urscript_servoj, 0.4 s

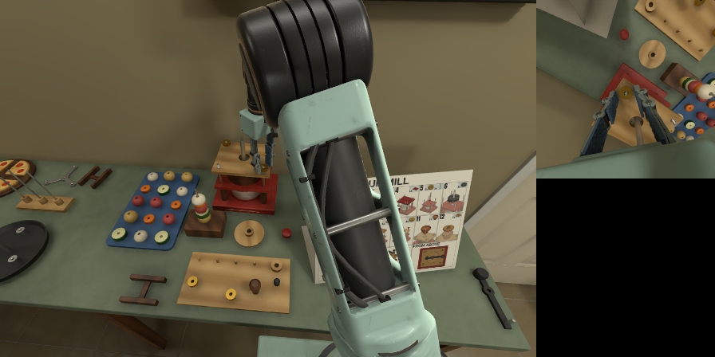R joints -38 34 -24 87 14 62 144, 536 194 214, 1 -2 -100, -74 68 -2, 36. Torso joints 449. Base. Head 4 46. Camera 0 141 706, 69 5 -72, 7 -100 0
servoj([-0.6716, 0.5858, -0.4273, 1.5216, 0.2425, 1.0855, 2.5092])
rq_move(189)
set_torso([0.449])
set_base([0.000, 0.000, 0.0000])
set_head([0.0710, 0.8040])

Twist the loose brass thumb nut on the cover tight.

servoj([-0.5252, 0.5615, -0.2181, 1.5230, 0.1192, 1.0711, 1.6594])
